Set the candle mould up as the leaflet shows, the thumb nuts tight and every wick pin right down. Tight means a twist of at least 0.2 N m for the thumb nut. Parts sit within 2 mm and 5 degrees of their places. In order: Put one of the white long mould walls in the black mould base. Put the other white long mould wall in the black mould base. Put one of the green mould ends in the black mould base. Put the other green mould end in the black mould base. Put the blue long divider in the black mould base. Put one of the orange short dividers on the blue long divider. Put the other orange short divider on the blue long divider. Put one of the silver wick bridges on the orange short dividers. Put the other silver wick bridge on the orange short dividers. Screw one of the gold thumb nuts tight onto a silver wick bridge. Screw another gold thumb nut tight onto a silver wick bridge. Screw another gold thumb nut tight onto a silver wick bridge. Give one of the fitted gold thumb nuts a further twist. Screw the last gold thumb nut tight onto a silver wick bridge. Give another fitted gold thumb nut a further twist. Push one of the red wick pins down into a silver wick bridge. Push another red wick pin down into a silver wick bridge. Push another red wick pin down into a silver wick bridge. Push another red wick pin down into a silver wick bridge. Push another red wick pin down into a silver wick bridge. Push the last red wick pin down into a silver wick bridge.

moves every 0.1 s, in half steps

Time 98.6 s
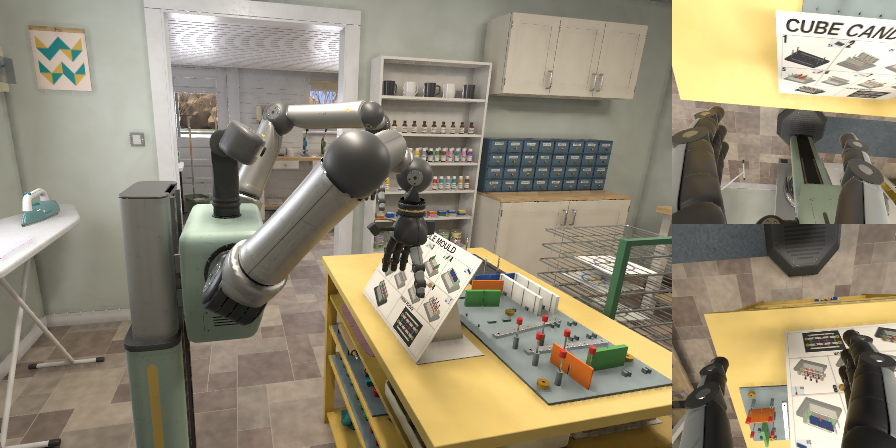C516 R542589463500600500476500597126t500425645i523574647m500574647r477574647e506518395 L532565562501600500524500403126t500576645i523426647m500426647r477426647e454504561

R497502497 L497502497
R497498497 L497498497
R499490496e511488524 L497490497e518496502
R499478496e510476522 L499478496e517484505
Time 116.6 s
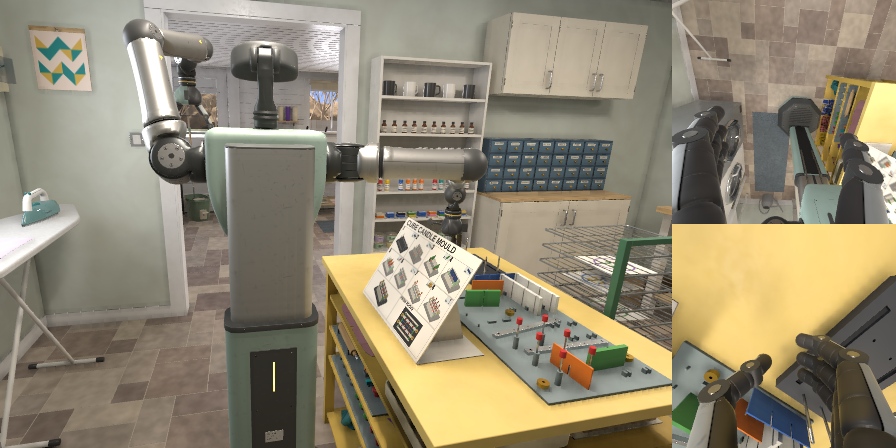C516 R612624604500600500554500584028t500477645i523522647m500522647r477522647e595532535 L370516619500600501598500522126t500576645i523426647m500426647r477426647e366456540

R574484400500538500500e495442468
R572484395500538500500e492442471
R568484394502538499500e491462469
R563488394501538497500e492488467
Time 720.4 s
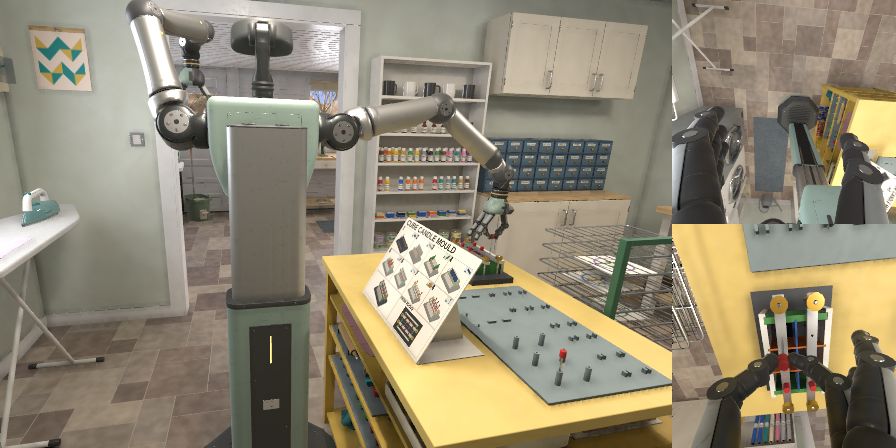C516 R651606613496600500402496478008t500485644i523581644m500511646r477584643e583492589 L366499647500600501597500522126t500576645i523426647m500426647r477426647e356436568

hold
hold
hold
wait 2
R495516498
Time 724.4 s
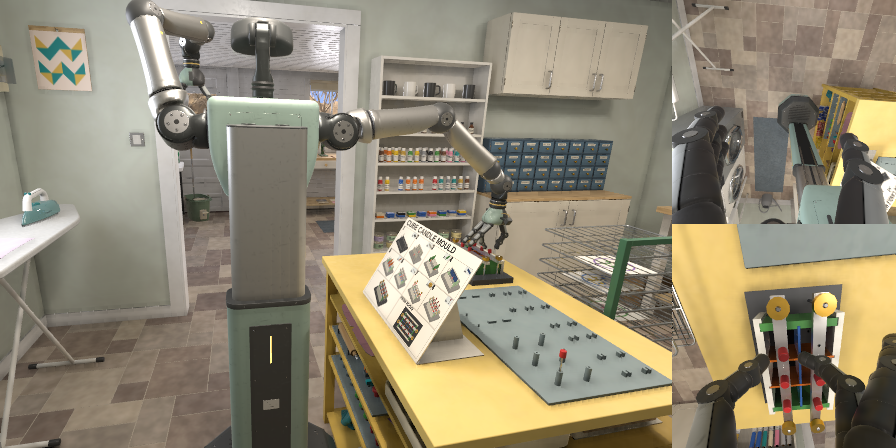C516 R651615613496600500402496478032t500474645i523603629m500524646r477601631e584500590 L366499647500600501597500522126t500576645i523426647m500426647r477426647e356436568

R496476495r500502498
hold
hold
hold
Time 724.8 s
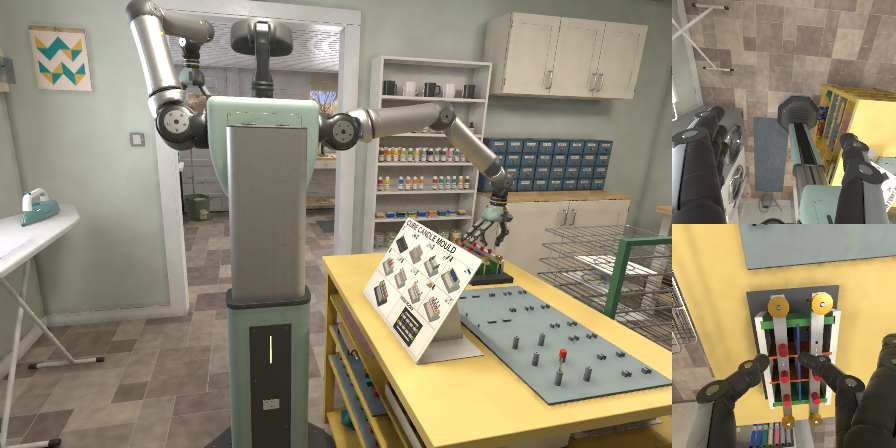C516 R651614613496600500403496478032t500474645i523603629m500524646r477603629e584498590 L366499647500600501597500522126t500576645i523426647m500426647r477426647e356436568

hold
hold
R495508498501500497500
R495520498502500495500
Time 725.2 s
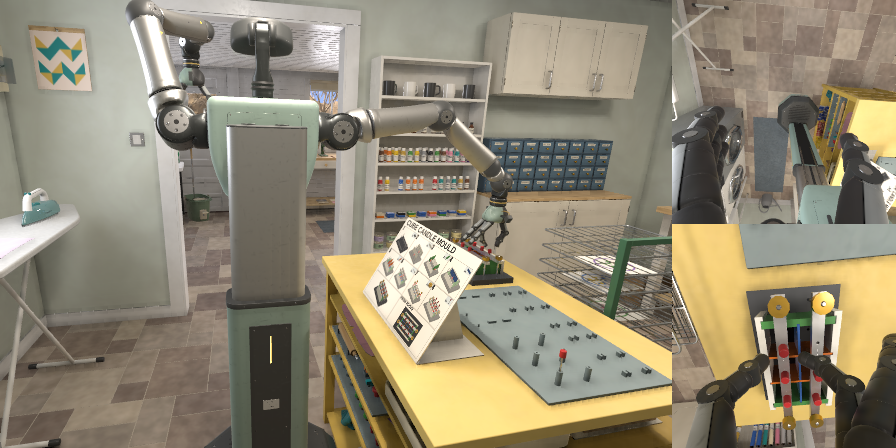C516 R651615614497600500402497478032t500474645i523603629m500524646r477603629e584498590 L365499647500600501597500522126t500576645i523426647m500426647r477426647e356436568

R496526495
R496520495
R496518495499500498500
R496514495
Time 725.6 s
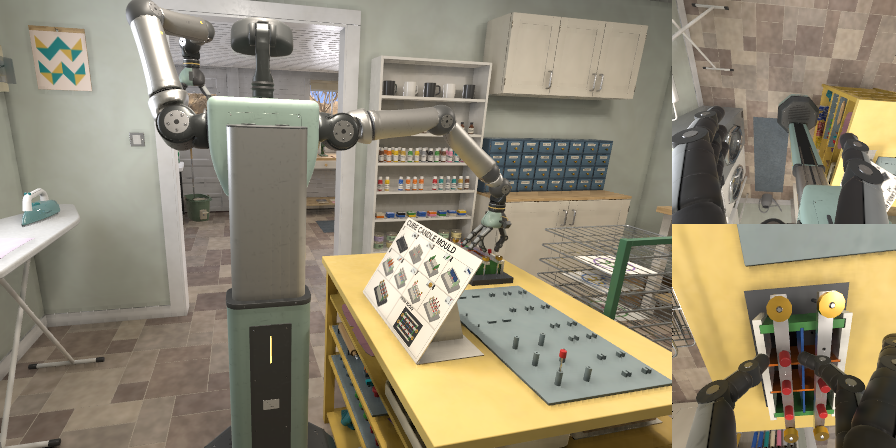C516 R651620614498600500402498479032t500474645i523603629m500524646r477603629e584502590 L366499647500600501597500522126t500576645i523426647m500426647r477426647e356436568

R494508494
hold
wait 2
Rt500503500m500499500
Rt500506500m500495500
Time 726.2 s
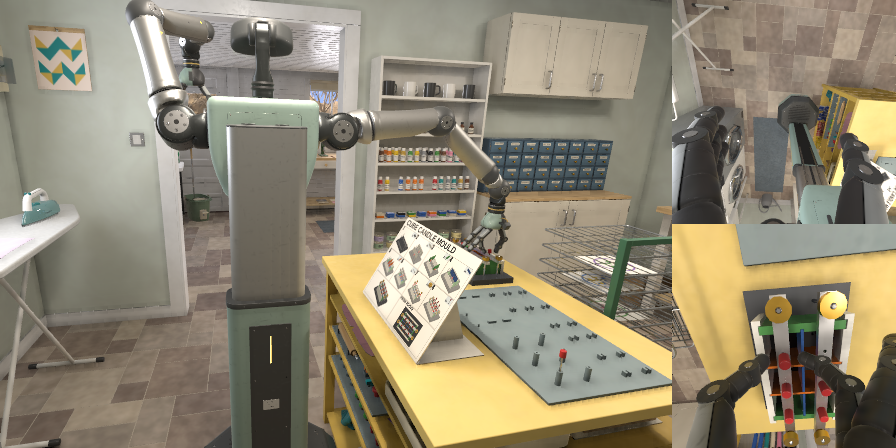C516 R651621614498600500402498479031t500475645i523603629m500523646r477603629e585503590 L366499647500600501597500522126t500576645i523426647m500426647r477426647e356436568

hold
Rt500506500m500495500
Rt500506500m500495500
Rt500506500m500495500
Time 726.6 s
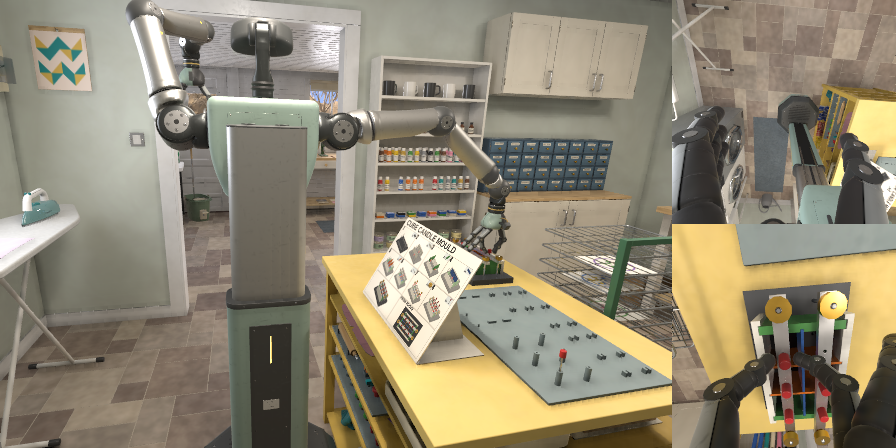C516 R651621614498600500402498479018t500482645i523603629m500517646r477603629e585503590 L366499647500600501597500522126t500576645i523426647m500426647r477426647e356436568

Rt500506500m500495500
Rt500506500m500495500
Rt500506500m500495500
Rt500502499m500499499
Rt500505498i500498502m500493497r500498502
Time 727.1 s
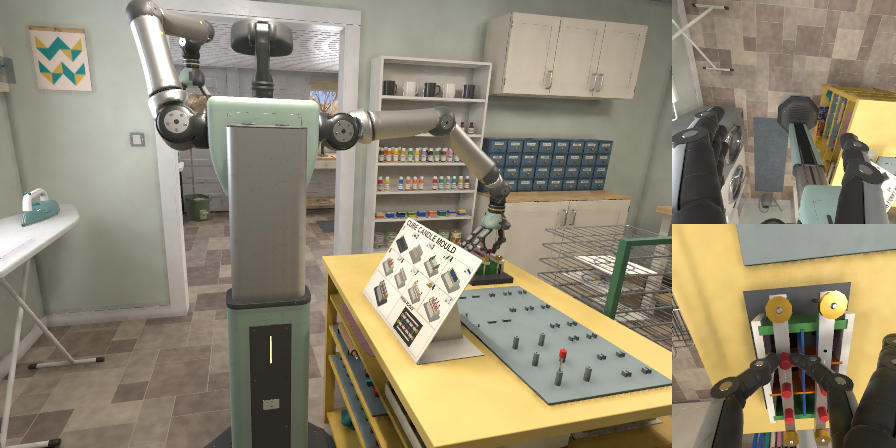C516 R651621614498600500402499479011t500486646i523603629m500514647r477603629e585503590 L366499647500600501597500522126t500576645i523426647m500426647r477426647e356436568

Rt500508496i500494505m500487494r500494505
Rt500511495m500483493
Ri500494505m500484493r500494505
Ri500494505r500494505
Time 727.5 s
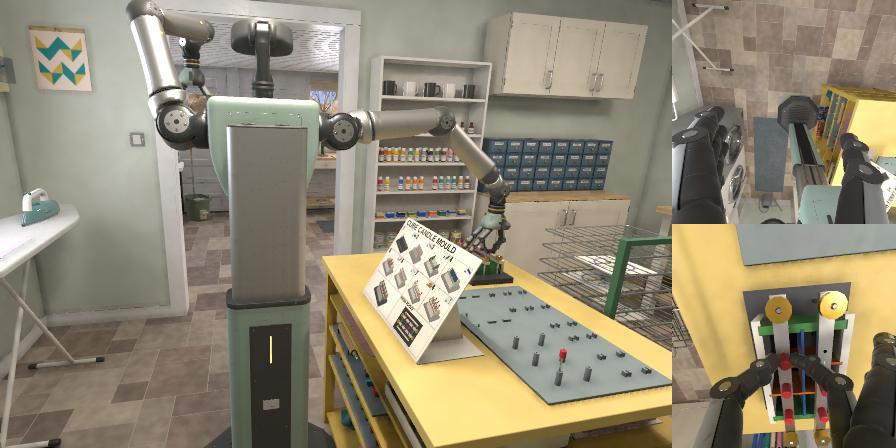C516 R651621614498600500402498479008t500487645i523597634m500513646r477597634e585503590 L366499647500600501597500522126t500576645i523426647m500426647r477426647e356436568

Ri500494505r500494505
Ri500493505r500493505
hold
hold
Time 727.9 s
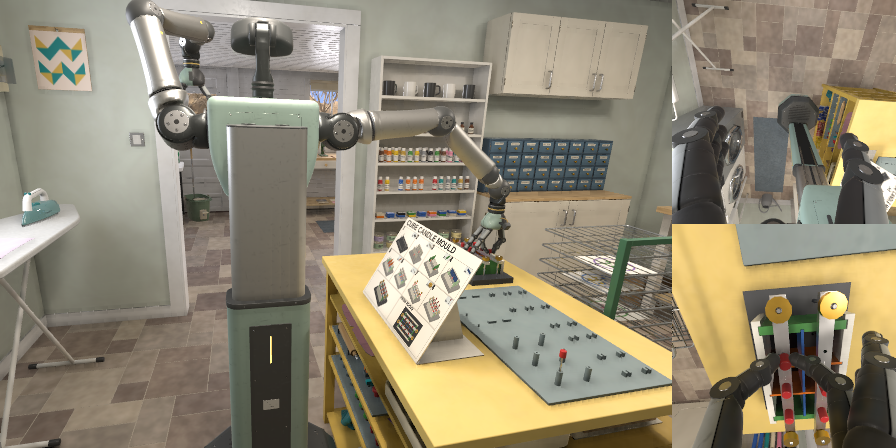C516 R651621614498600500402498479008t500487645i523589640m500513646r477589640e585503590 L366499647500600501597500522126t500576645i523426647m500426647r477426647e356436568

R496492495i500497502r500496502
R496486495i500496502r500496502
R498482494r500496502
R497484492r500495502
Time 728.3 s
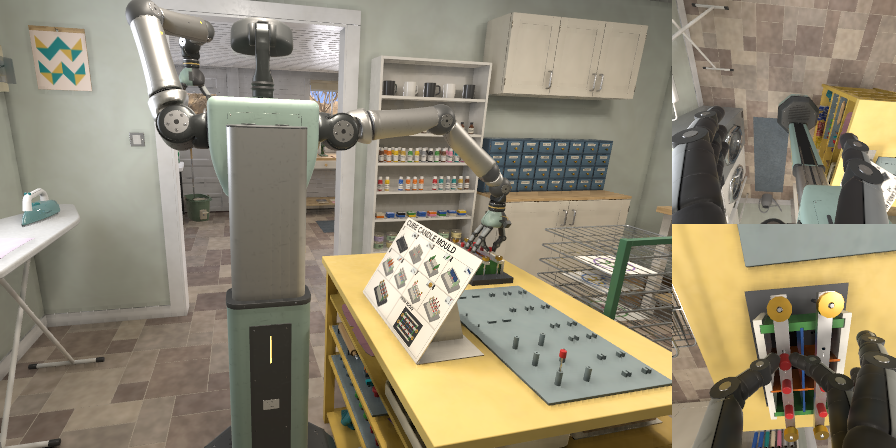C516 R651619614498600500402498479008t500487645i523585642m500513646r477585642e584501590 L365499647500600501597500522126t500576645i523426647m500426647r477426647e356436568

R498488494i500496502r500495502
Ri500495502r500495502
Rr500496502
Ri500496502
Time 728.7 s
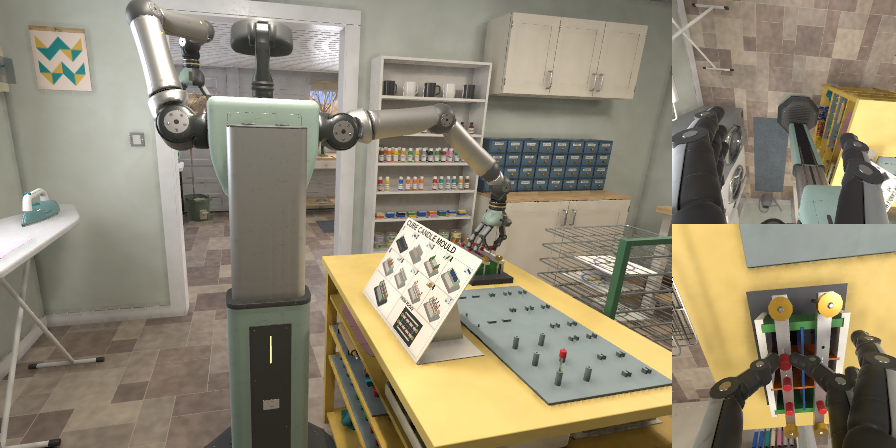C516 R652618614498600500402498479008t500487645i523580644m500513646r477579644e584501590 L366499647500600501597500522126t500576645i523426647m500426647r477426647e356436568

hold
hold
R495506493503498503500
R497514492506498504500
R497518491
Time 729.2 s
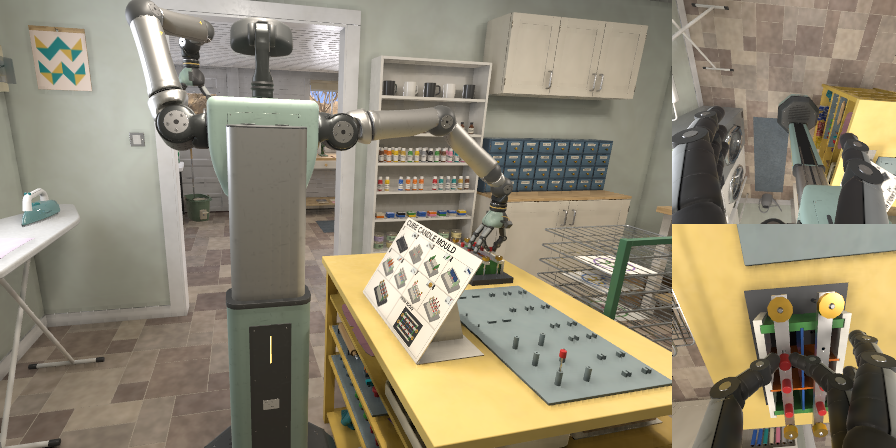C516 R652619613496600502402497478008t500487645i523579645m500513646r477578645e585503589 L365499647500600501597500522126t500576645i523426647m500426647r477426647e356436568

R495514493503498501500
R495510493
R495510493500500500500
hold
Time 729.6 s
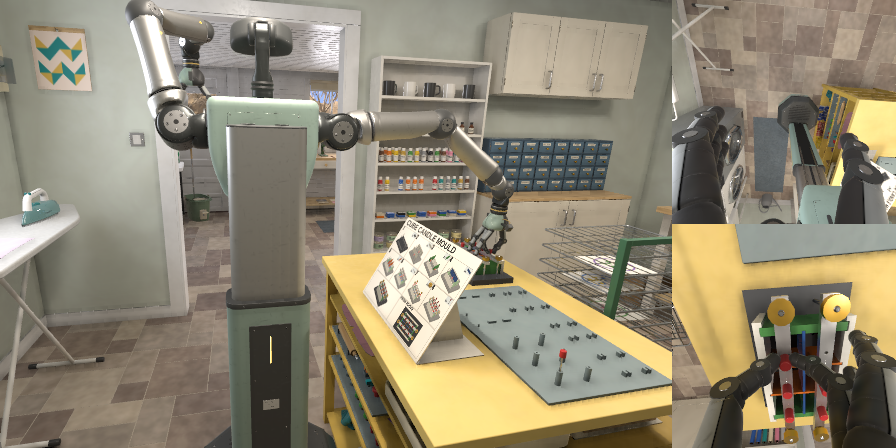C516 R652621613496600503402497478008t500488644i523579645m500513646r477578645e585505589 L365499647500600501597500522126t500576645i523426647m500426647r477426647e356436568

hold
hold
R494508494t500505498i500499500m500492497
Rt500499500i500501500m500499500
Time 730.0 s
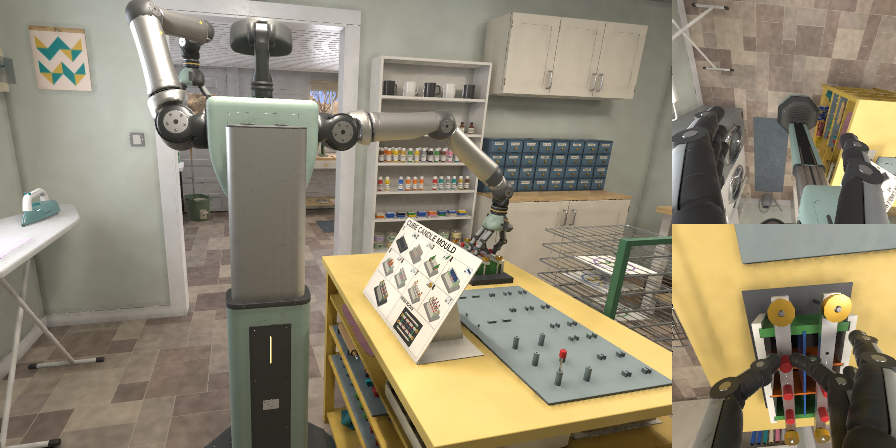C516 R652622613496600503402496478008t500488644i523579645m500513646r477578645e585506589 L365499647500600501597500522126t500576645i523426647m500426647r477426647e356436568

Ri500501500m500501500
Rt500499500
Rt500499500i500499500m500501500
Rt500498500m500501500
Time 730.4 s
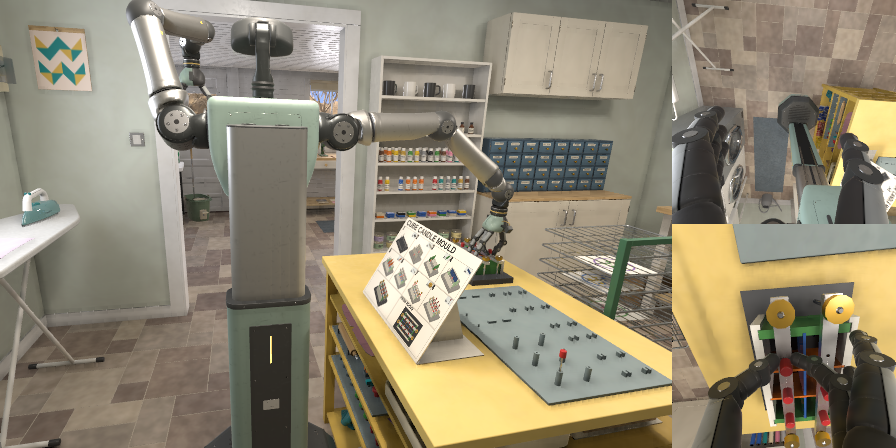C516 R652623613495600503402496478011t500486645i523579645m500515646r477578645e585506589 L366499647500600501597500522126t500576645i523426647m500426647r477426647e356436568

Rt500494500i500501499m500505500r500502499
Rt500488500i500513493m500509500r500513493
Ri500514492m500509500r500514492
Rt500493500i500514492m500505500r500514492
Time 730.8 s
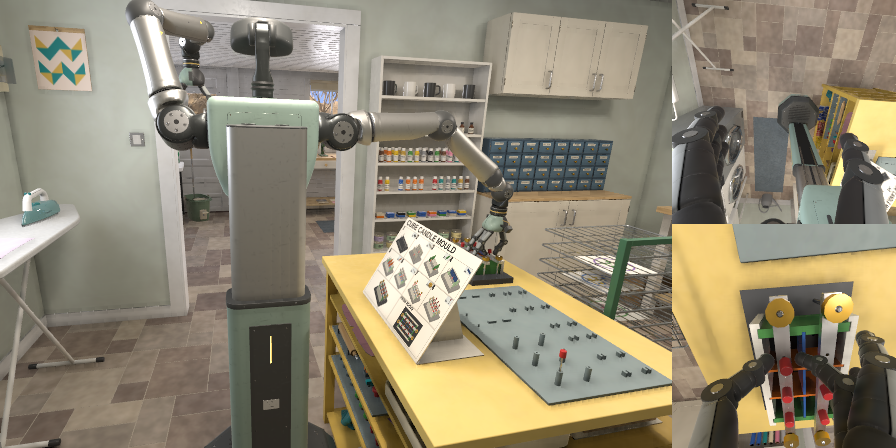C516 R652623613495600503402496478027t500478645i523588640m500522646r477587640e585506589 L365499647500600501597500522126t500576645i523426647m500426647r477426647e356436568

Ri500512491r500513491
Ri500510492r500511492
Ri500505496r500508494
Ri500503498
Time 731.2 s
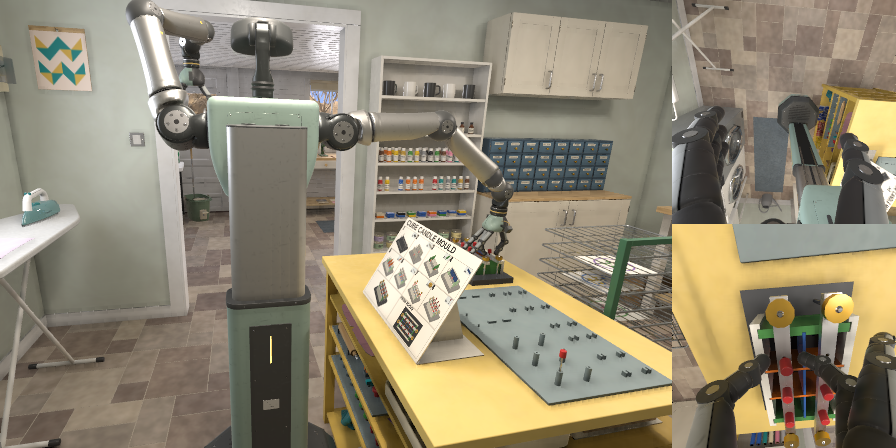C516 R652623613495600503402496478031t500475645i523597634m500524646r477601631e585506589 L366499647500600501597500522126t500576645i523426647m500426647r477426647e356436568

Ri500504496
Ri500504496r500502498
R496488495
R496468495
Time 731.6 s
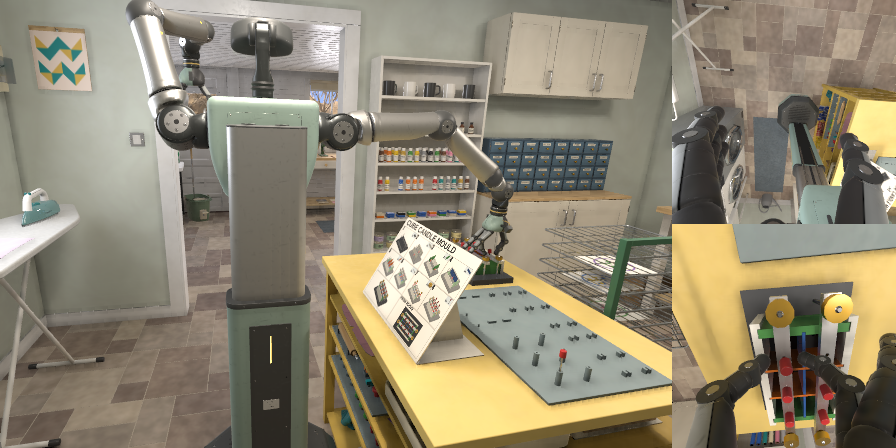C516 R652622613495600503402496478031t500475645i523602630m500524646r477601631e585505589 L366499647500600501597500522126t500576645i523426647m500426647r477426647e356436568

R496456495
R496458495
R496472495
R497486497
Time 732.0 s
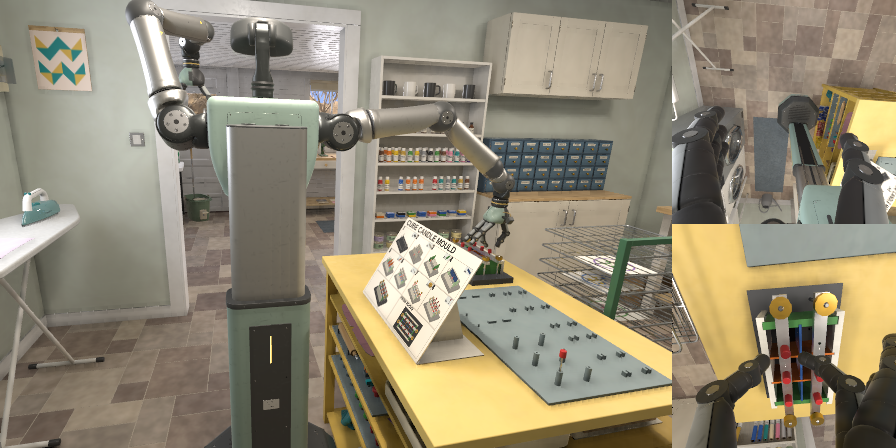C516 R652614613496600503402497478031t500475645i523603629m500524646r477601631e584499588 L365499647500600501597500522126t500576645i523426647m500426647r477426647e356436568

hold
hold
hold
hold
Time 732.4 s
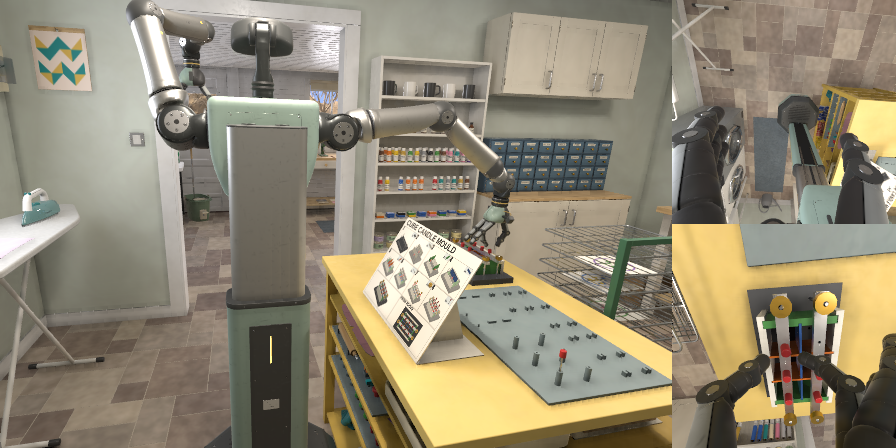C516 R652614613495600503402496478031t500475645i523603629m500524646r477601631e584499588 L366499647500600501597500522126t500576645i523426647m500426647r477426647e356436568

hold
R493506498499498496500
R491518499495498493500
R492522496
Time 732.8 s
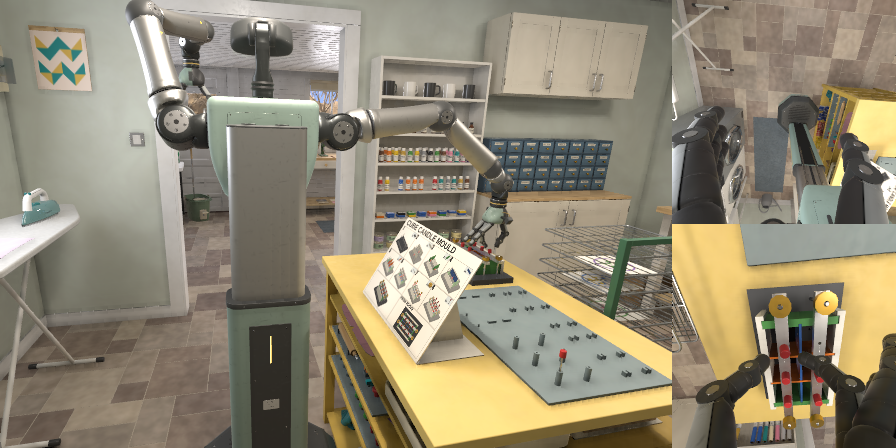C516 R651616614498600501403498478031t500475645i523603629m500524646r477601631e584499590 L365499647500600501597500522126t500576645i523426647m500426647r477426647e356436568

R494520496
R496518495499500498500
R495516493
R495508493
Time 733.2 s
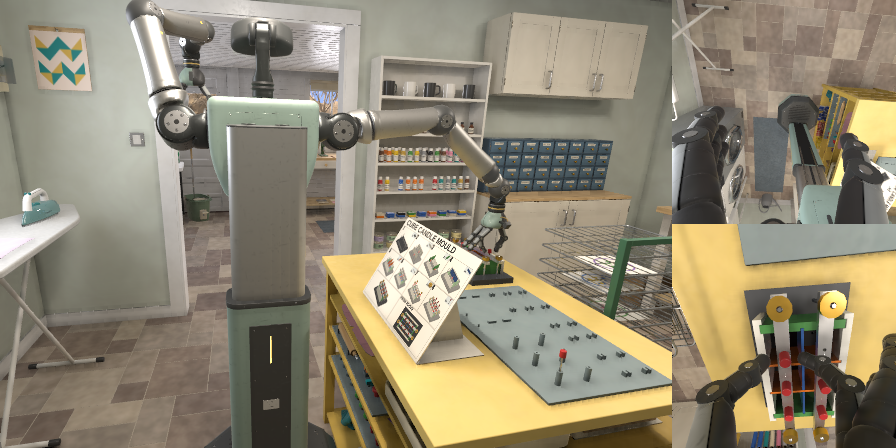C516 R651620614499600500402499478031t500475645i523603629m500524646r477601631e584502590 L366499647500600501597500522126t500576645i523426647m500426647r477426647e356436568

hold
hold
Rt500501500m500499500r500502498
Rt500504500m500496500
hold
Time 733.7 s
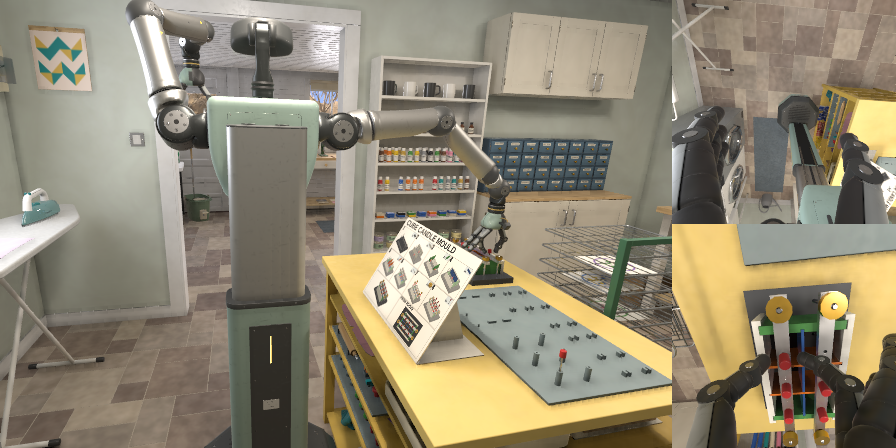C516 R651621614499600500402499478028t500476645i523603629m500522646r477601631e584502590 L366499647500600501597500522126t500576645i523426647m500426647r477426647e356436568

Rt500504500m500496500r500502498
Rt500504500m500496500
Rt500504500m500496500
Rt500504500m500496500
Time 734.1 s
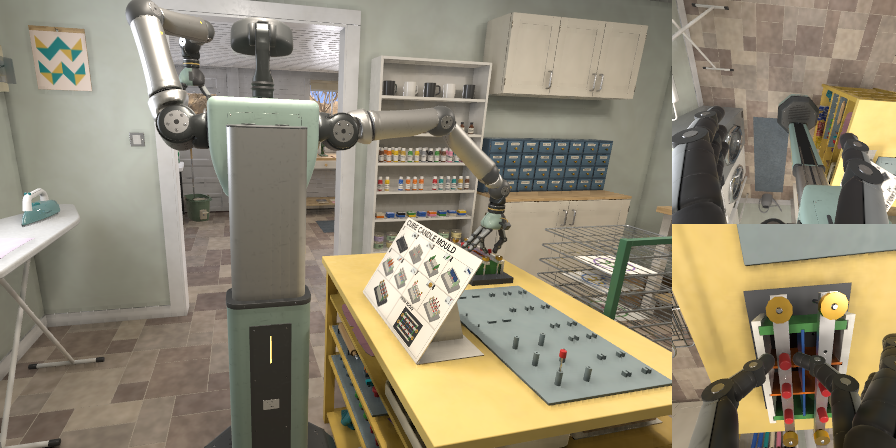C516 R651621614499600500402499478019t500481645i523603629m500517646r477600631e584502590 L366499647500600501597500522126t500576645i523426647m500426647r477426647e356436568

Rt500504500m500496500
Rt500504500m500496500
Rt500504500m500496500
Rt500504500m500496500
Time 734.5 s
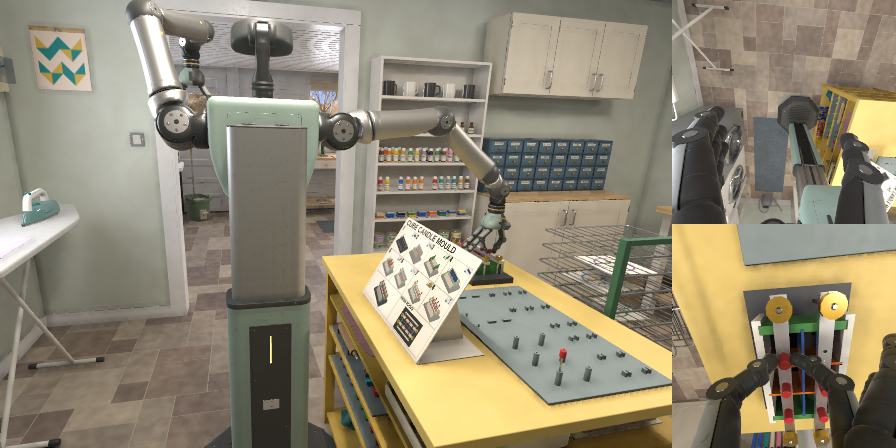C516 R651621614499600500402499478012t500485645i523603629m500514647r477600631e584502590 L366499647500600501597500522126t500576645i523426647m500426647r477426647e356436568

Rt500504500m500501500
Rt500501499i500499501m500496498r500502498
Rt500505498i500497503m500490496r500500499
Rt500508496i500494505m500483493r500497503
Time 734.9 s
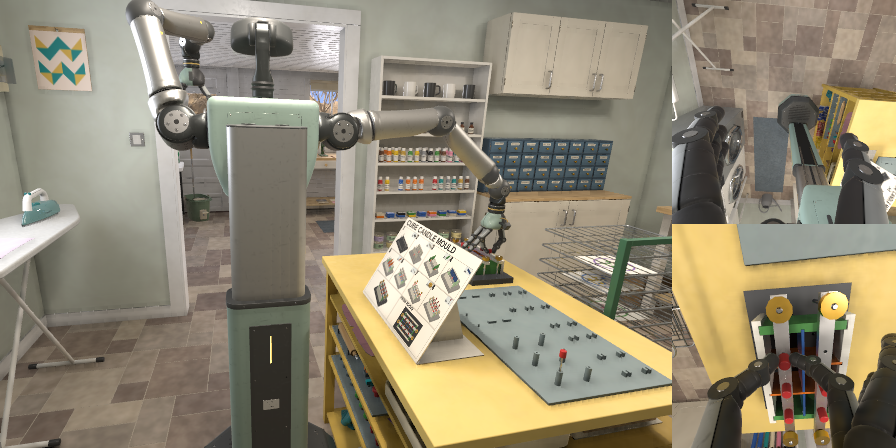C516 R651621614499600500402499478009t500486645i523601630m500513646r477598633e584502590 L366499647500600501597500522126t500576645i523426647m500426647r477426647e356436568

Rt500509496i500494505r500494505
Rt500510496i500494505r500494505
Ri500494505r500494504
Ri500493505r500495503
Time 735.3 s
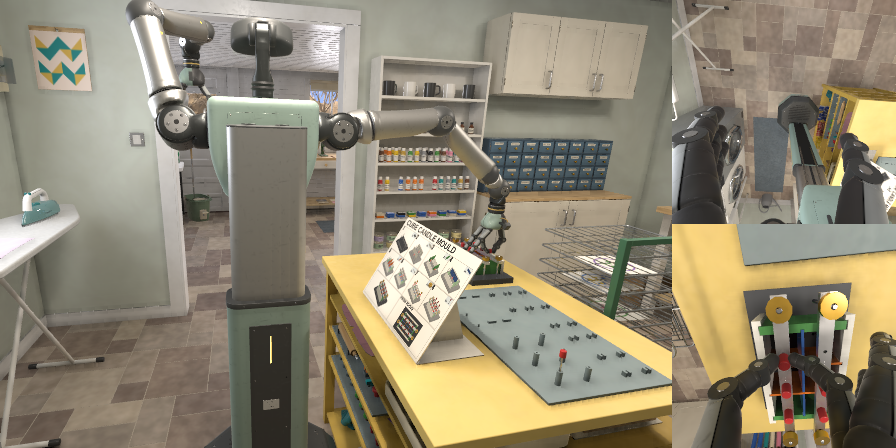C516 R651621614499600500402499478008t500486644i523594636m500512646r477591638e584502590 L366499647500600501597500522126t500576645i523426647m500426647r477426647e356436568

Ri500493505r500496502
Ri500493504r500494504
Ri500493504r500493504
hold
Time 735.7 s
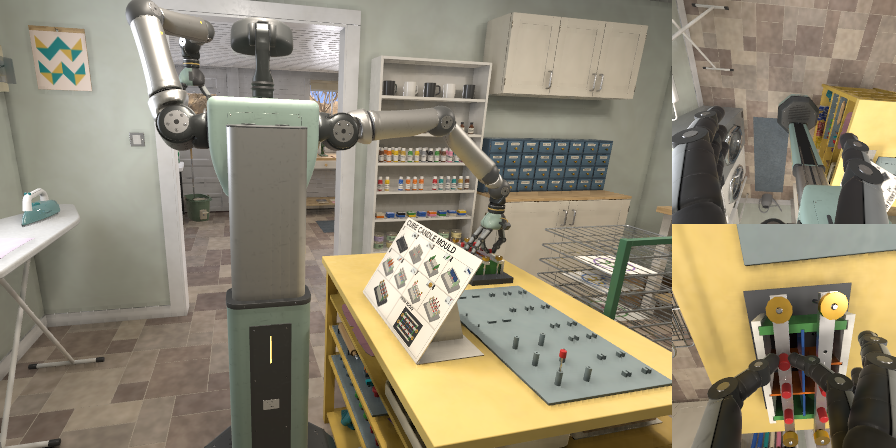C516 R651621614499600500402499478008t500486644i523586641m500512646r477585642e584502590 L366499647500600501597500522126t500576645i523426647m500426647r477426647e356436568

R496492495i500494503r500497502
R498486494i500495503r500497501
R498482494
R498484494i500496502r500499500
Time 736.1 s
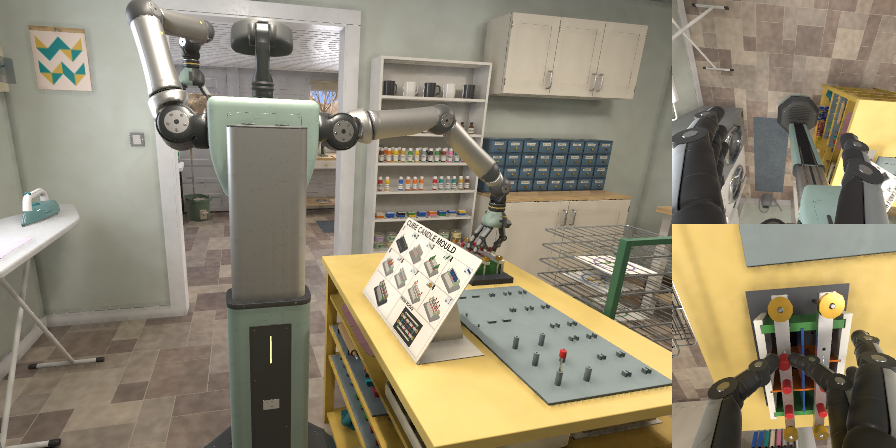C516 R651618614499600500402499478008t500486644i523581644m500512646r477581644e584501590 L366499647500600501597500522126t500576645i523426647m500426647r477426647e356436568

R498488494i500499500r500498501
Rr500497501
Ri500499500
hold
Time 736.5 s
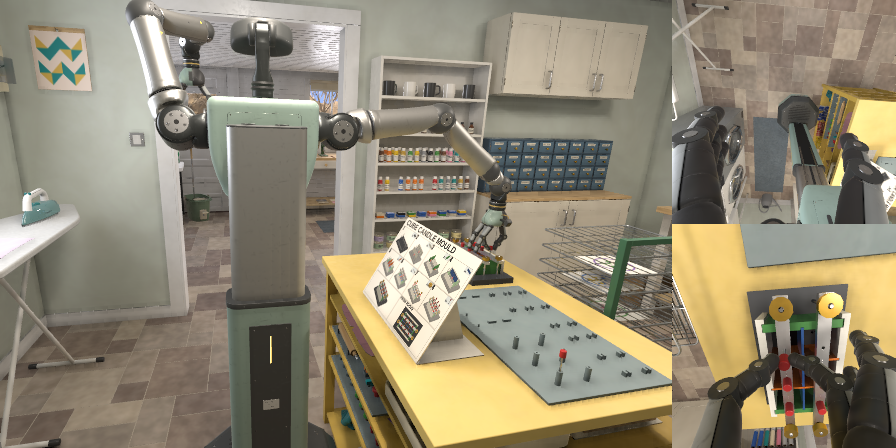C516 R652618613499600500402499478008t500486644i523579645m500512646r477578645e584500590 L366499647500600501597500522126t500576645i523426647m500426647r477426647e356436568

hold
hold
R495508493504500499500
R495516493508500499500
R495518493
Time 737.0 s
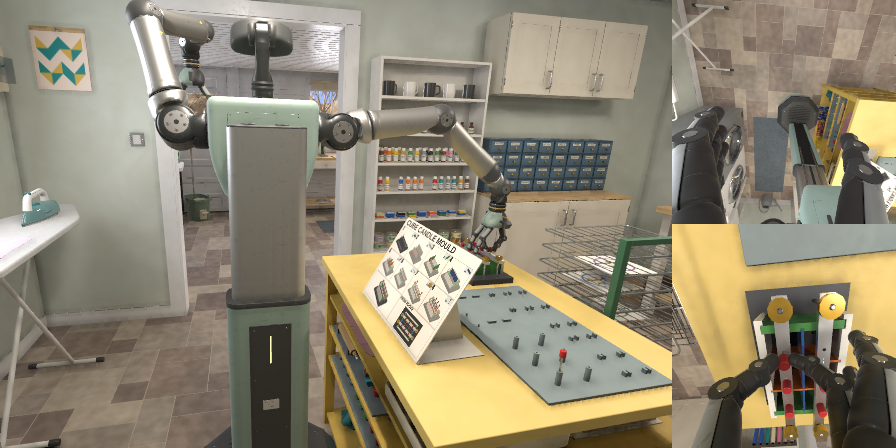C516 R651620613499600503402499479008t500486644i523578645m500512646r477578645e585501589 L365499647500600501597500522126t500576645i523426647m500426647r477426647e356436568

R496512495
R495510493
R494510494
R494512496
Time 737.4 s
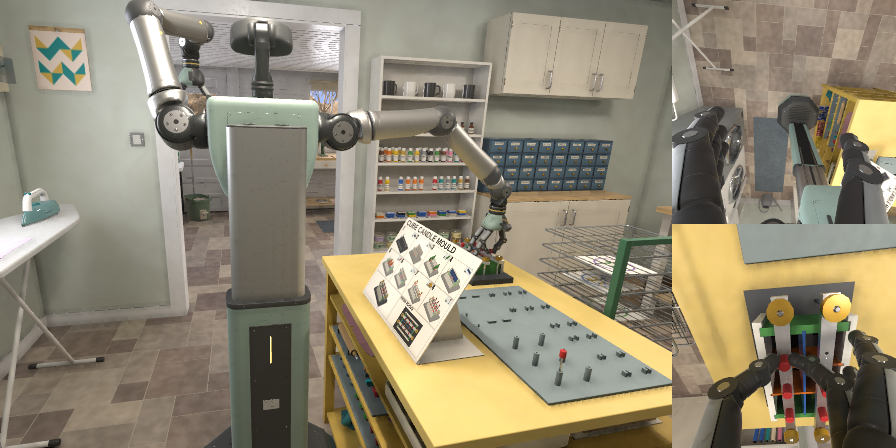C516 R651621613499600504402500479008t500486644i523578645m500512646r477578645e585503589 L365499647500600501597500522126t500576645i523426647m500426647r477426647e356436568

R496510495
hold
hold
Rt500506498m500490497
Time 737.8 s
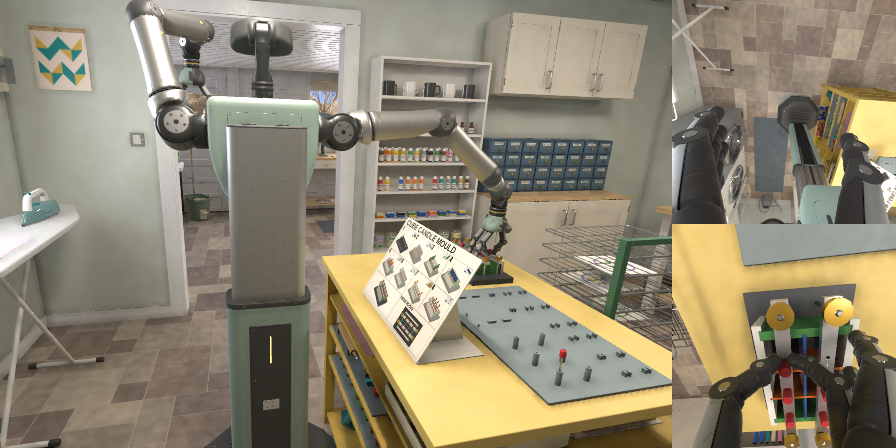C516 R652622612499600503402500479005t500488644i523578645m500511645r477578645e585504589 L366499647500600501597500522126t500576645i523426647m500426647r477426647e356436568

Rt500502499m500497499
Rt500499500m500501500
Rt500499500
Rt500499500
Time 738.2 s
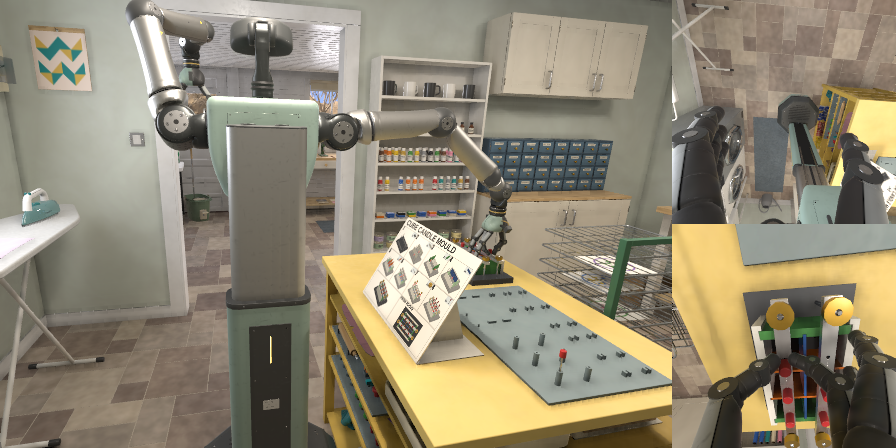C516 R652623613499600503402500479008t500487644i523578645m500513646r477578645e585504589 L366499647500600501597500522126t500576645i523426647m500426647r477426647e356436568

Rt500499500m500500499
Rt500497500m500502500
Rt500492500i500508496m500507500r500508496
Rt500487500i500514492m500512500r500514492
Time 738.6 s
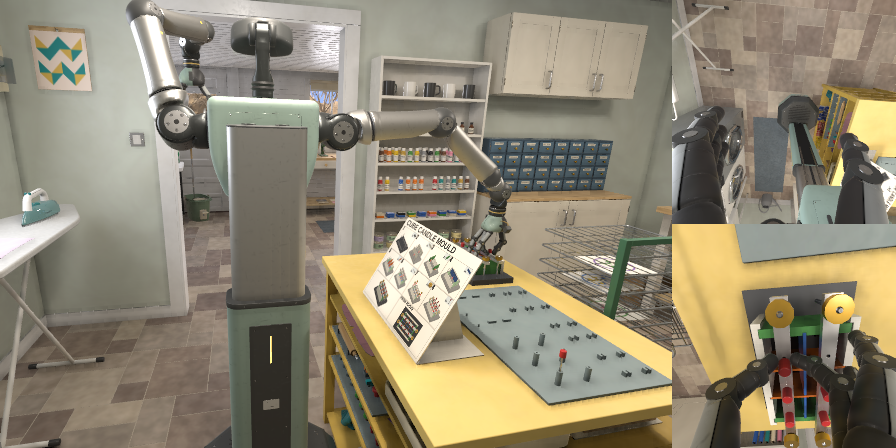C516 R651623613499600504402500478014t500484644i523579644m500515646r477579644e585504589 L366499647500600501597500522126t500576645i523426647m500426647r477426647e356436568

Rt500490501i500514492m500509501r500514492
Rt500494501i500513491r500513492
Ri500511492r500510493
Ri500509493r500508494
